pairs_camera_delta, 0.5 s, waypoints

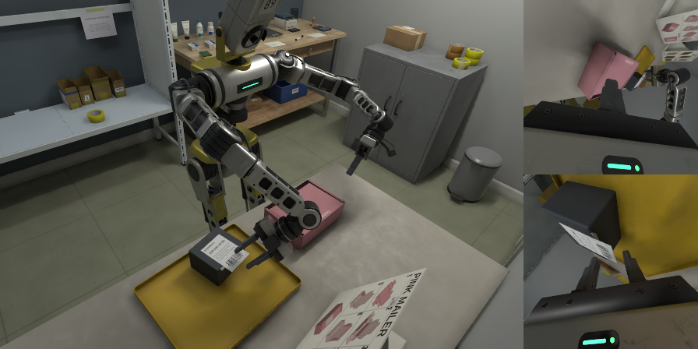R -46 223 890, -80 57 20, 59 80 7, 43. L 305 -10 1131, -54 84 -5, -22 -20 -96, 0. Base. Camera 1684, 4 -78 -62

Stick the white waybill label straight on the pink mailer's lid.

R: position x=-18 y=+12 z=+3 rotation rx=+0.0 ry=+0.2 rz=-0.2 | L: position x=+0 y=+0 z=+0 | base forward=+0 left=+0 turn_left=+0.0
